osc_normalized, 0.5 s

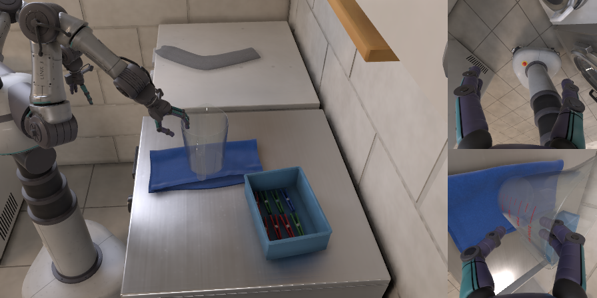R 241 -378 979, 38 -41 -83, 61 -55 56, 36, tips 0 -24 96, 8 24 97, -8 23 97. L 270 140 819, 0 0 -100, 0 -100 0, 83, tips 0 50 96, 8 -49 97, -8 -49 97. Camera -281 -983 1639, 56 48 -68, 66 -75 0

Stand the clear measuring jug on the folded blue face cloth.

[-0.063, 0.070, 0.475, 0.129, 0.113, 0.004, 0.14, 0.000, 0.000, 0.000, 0.000, 0.000, 0.000, 0.000, 0.000, 0.000, 0.000, 0.000, 0.000, 0.000, 0.000, 0.000, -1.00, 0.000, 0.000, 0.000, 0.000, 0.000, 0.000, 0.000, 0.000, 0.000]
